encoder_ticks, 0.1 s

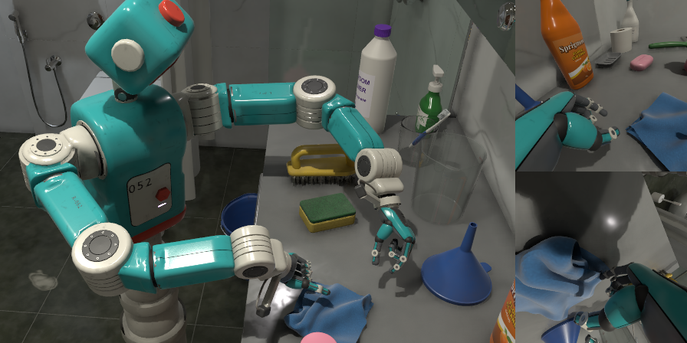R joints 84 10 -78 70 -85 56 40, 428 101 28, 65 62 -44, -72 31 -63, 34, tips 10 1 82, 10 61 83, 4 29 49, -7 27 43, -15 26 39. L joints 106 56 -107 77 110 -32 38, 482 195 65, 12 -62 -77, -98 -20 1, 10, tips 10 -17 83, 10 -45 83, 5 -29 49, -6 -27 44, -14 -26 39. Torso joints 323. Camera 789 -336 654, -62 53 -58, 65 76 1
3000,2160,1162,2843,1085,2685,2500,34,10,1,82,10,61,83,4,29,49,-7,27,43,-15,26,39,3251,2684,826,2927,3304,1687,2478,10,10,-17,83,10,-45,83,5,-29,49,-6,-27,44,-14,-26,39,323

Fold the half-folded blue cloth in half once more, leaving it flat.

2999,2160,1161,2843,1083,2684,2499,36,10,1,82,12,68,82,4,29,49,-7,27,43,-14,26,38,3235,2690,848,2918,3335,1681,2431,10,10,-17,82,10,-45,83,5,-28,49,-6,-27,43,-14,-26,39,323
